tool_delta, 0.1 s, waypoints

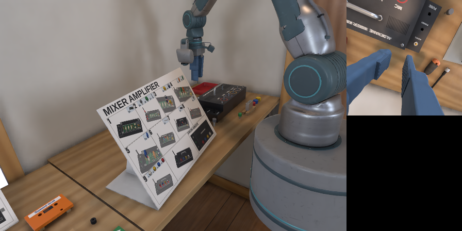R 80 309 1037, -1 100 0, -52 -1 -85, 25. Base. Camera 1282, -3 43 90, 100 7 0

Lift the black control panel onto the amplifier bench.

R513477498501501480500 B500500500
